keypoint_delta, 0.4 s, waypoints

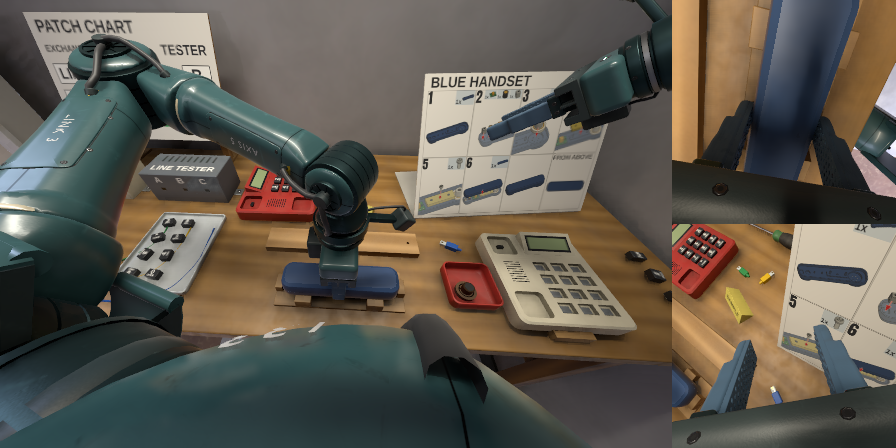R 265 156 350, -48 71 51, 72 0 69, 50. L 7 350 193, 0 100 1, -7 1 -100, 51. Base. Head 21 48. Camera 396, 0 74 67, 100 0 0

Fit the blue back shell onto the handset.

R500500500 L500500500499500483501500517 B500500500
